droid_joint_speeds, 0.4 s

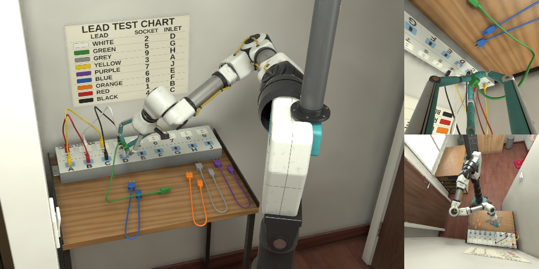R joints 39 78 -71 125 27 -70 19, 519 -456 988, 46 -29 -84, 70 70 14, 15, tips 0 -7 195, 17 5 198, -16 6 198. Torso joints 518. Base. Camera 100 1110 2116, 9 -83 -56, -99 -12 3

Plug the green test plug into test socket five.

[-0.11, 0.27, 0.10, -0.19, 0.28, 0.73, 0.58, 1.00, 0.000, 0.000, 0.000, 0.000, 0.000, 0.000, 0.000, 0.000, 0.000, 0.000, 0.000, 0.000, 0.000]
